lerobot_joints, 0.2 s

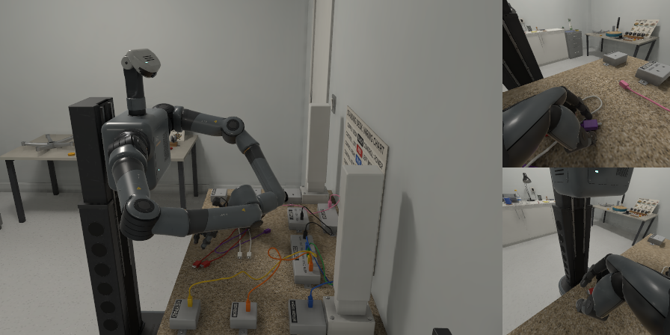R joints 25 69 -42 105 -76 104 107, 298 -246 134, -40 -35 -85, -53 84 -10, 11, tips 17 27 123, 25 66 125, 6 44 75, -13 40 66. L joints 85 15 -120 59 -69 91 47, 460 108 14, 25 47 -85, 94 -32 10, 11, tips 17 -27 123, 25 -65 125, 6 -44 75, -13 -40 67. Torso joints 648. Base. Camera 497 -1399 808, -3 94 -34, 100 3 0
{"right_j1.pos": 25.5, "right_j2.pos": 69.2, "right_j3.pos": -42.1, "right_j4.pos": 105.5, "right_j5.pos": -76.3, "right_j6.pos": 103.9, "right_j7.pos": 107.1, "right_grip.pos": 12, "right_thumb_x.pos": 16.6, "right_thumb_y.pos": 27.2, "right_thumb_z.pos": 123.3, "right_index_x.pos": 25.2, "right_index_y.pos": 65.8, "right_index_z.pos": 125.2, "right_middle_x.pos": 5.6, "right_middle_y.pos": 44.0, "right_middle_z.pos": 75.0, "right_ring_x.pos": -13.1, "right_ring_y.pos": 40.5, "right_ring_z.pos": 66.3, "left_j1.pos": 85.3, "left_j2.pos": 15.4, "left_j3.pos": -120.0, "left_j4.pos": 59.3, "left_j5.pos": -69.3, "left_j6.pos": 90.5, "left_j7.pos": 47.4, "left_grip.pos": 11, "left_thumb_x.pos": 17.3, "left_thumb_y.pos": -27.2, "left_thumb_z.pos": 123.4, "left_index_x.pos": 25.1, "left_index_y.pos": -65.0, "left_index_z.pos": 124.8, "left_middle_x.pos": 5.6, "left_middle_y.pos": -43.9, "left_middle_z.pos": 74.5, "left_ring_x.pos": -13.1, "left_ring_y.pos": -40.3, "left_ring_z.pos": 66.7, "t1.pos": 647.6, "forward.pos": 0.0, "left.pos": 0.0, "turn_left.pos": 0.0}

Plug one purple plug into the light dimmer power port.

{"right_j1.pos": 25.5, "right_j2.pos": 69.2, "right_j3.pos": -42.2, "right_j4.pos": 105.5, "right_j5.pos": -76.3, "right_j6.pos": 104.0, "right_j7.pos": 107.1, "right_grip.pos": 12, "right_thumb_x.pos": 16.7, "right_thumb_y.pos": 27.3, "right_thumb_z.pos": 123.4, "right_index_x.pos": 25.1, "right_index_y.pos": 65.8, "right_index_z.pos": 125.2, "right_middle_x.pos": 5.6, "right_middle_y.pos": 44.0, "right_middle_z.pos": 75.1, "right_ring_x.pos": -13.3, "right_ring_y.pos": 40.6, "right_ring_z.pos": 65.8, "left_j1.pos": 85.2, "left_j2.pos": 15.5, "left_j3.pos": -120.0, "left_j4.pos": 59.3, "left_j5.pos": -69.3, "left_j6.pos": 90.5, "left_j7.pos": 47.2, "left_grip.pos": 0, "left_thumb_x.pos": 16.4, "left_thumb_y.pos": -31.7, "left_thumb_z.pos": 123.5, "left_index_x.pos": 24.1, "left_index_y.pos": -60.9, "left_index_z.pos": 124.8, "left_middle_x.pos": 5.6, "left_middle_y.pos": -43.3, "left_middle_z.pos": 74.4, "left_ring_x.pos": -13.2, "left_ring_y.pos": -40.4, "left_ring_z.pos": 66.3, "t1.pos": 647.5, "forward.pos": 0.0, "left.pos": 0.0, "turn_left.pos": 0.0}
